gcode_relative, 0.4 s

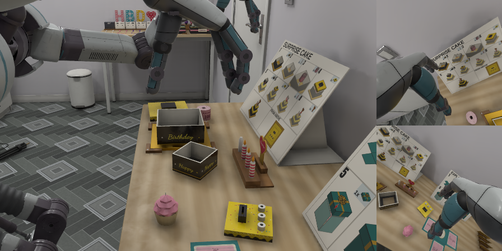R 576 -387 1084, 0 0 -100, 100 1 0, 116, tips 21 -10 153, 30 125 155, 6 126 154. L 802 181 1094, 0 0 -100, -100 0 0, 119, tips 21 13 152, 30 -130 154, 6 -130 154. Base. Camera 487 -912 1239, 14 91 -40, 99 -15 0

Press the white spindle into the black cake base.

T1 G91 G1 X22.7 Y36.1 Z-18.1 A-0.2 B0.1 C6.5 S83.8
T1 M100 (thumb) 0.3 13.7 0.4
T1 M100 (index) -0.1 -13.4 0.3
T1 M100 (middle) 0.1 -13.8 -0.1
